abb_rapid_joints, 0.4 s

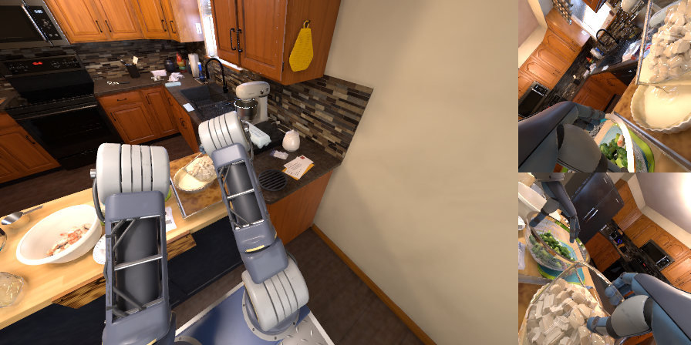R joints 7 44 -25 84 85 64 -110, 816 -227 1180, 19 24 -95, 75 59 30, 29, tips 11 30 106, 18 71 91, 4 71 93, -11 69 91. L joints -34 42 -36 102 -56 -26 67, 823 15 1140, 25 -7 -97, -93 25 -26, 81, tips 13 10 103, 18 -89 104, 3 -89 105, -11 -90 102. Torso joints 705. Camera 133 -47 1701, 60 -41 -69, -56 -83 0
T_ROB_R: MoveAbsJ [7.0,44.4,-24.7,84.4,84.7,63.5,-110.2], vmax, fine, tool0;
T_ROB_R: g_MoveTo 28.8;
T_ROB_R: Set_thumb [11.3,29.6,105.6];
T_ROB_R: Set_index [18.4,71.1,91.4];
T_ROB_R: Set_middle [4.0,70.9,93.4];
T_ROB_R: Set_ring [-11.4,69.2,91.1];
T_ROB_L: MoveAbsJ [-33.8,41.9,-35.8,102.4,-56.5,-25.7,66.9], vmax, fine, tool0;
T_ROB_L: g_MoveTo 80.6;
T_ROB_L: Set_thumb [12.6,10.3,103.3];
T_ROB_L: Set_index [17.7,-89.0,104.3];
T_ROB_L: Set_middle [3.4,-89.5,105.3];
T_ROB_L: Set_ring [-10.6,-90.1,102.1];
Set_torso [704.9];

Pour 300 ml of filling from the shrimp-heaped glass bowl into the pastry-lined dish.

T_ROB_R: MoveAbsJ [7.5,43.9,-24.2,84.9,86.1,64.0,-111.4], vmax, fine, tool0;
T_ROB_R: g_MoveTo 11.7;
T_ROB_R: Set_thumb [17.2,51.3,97.4];
T_ROB_R: Set_index [18.9,67.5,88.2];
T_ROB_R: Set_middle [4.0,70.3,93.5];
T_ROB_R: Set_ring [-11.3,66.2,89.4];
T_ROB_L: MoveAbsJ [-33.8,42.0,-35.9,102.4,-56.3,-25.7,66.8], vmax, fine, tool0;
